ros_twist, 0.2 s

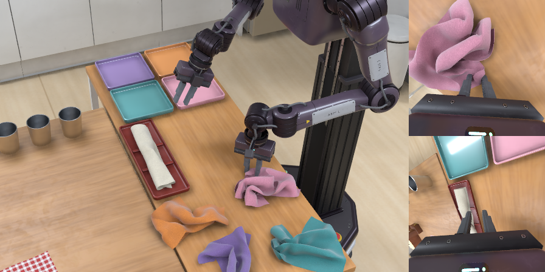R 431 -89 135, 43 0 -91, -89 17 -42, 25. L 308 169 13, 0 0 -100, 69 -72 0, 23. Base. Camera 1023 1300 1339, -33 -67 -67, -91 42 3

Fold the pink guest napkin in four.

right_twist: {linear: {x: 0.000, y: 0.000, z: 0.000}, angular: {x: 0.00, y: 0.00, z: 0.00}}
right_gripper: {position: 0.025}
left_twist: {linear: {x: -0.003, y: 0.005, z: 0.000}, angular: {x: 0.00, y: -0.02, z: 0.00}}
left_gripper: {position: 0.021}
cmd_vel: {linear: {x: 0.000, y: 0.000}, angular: {z: 0.00}}
